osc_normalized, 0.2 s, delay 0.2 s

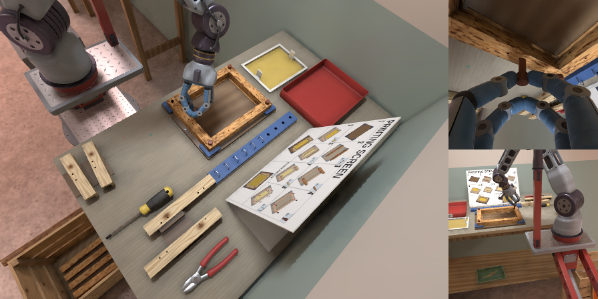R 706 219 930, 28 -44 -85, 83 55 -1, 9, tips 18 -13 145, 18 12 146, -18 5 145, -18 -5 145. Base. Camera 1036 -15 1505, -27 35 -90, 65 75 10

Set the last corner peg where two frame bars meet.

[-0.179, -0.031, 0.004, 0.003, -0.006, -0.169, 1.00, 0.000, 0.000, 0.000, 0.000, 0.000, 0.000, 0.000, 0.000, 0.000, 0.000, 0.000, 0.000, 0.000, 0.000, 0.000]
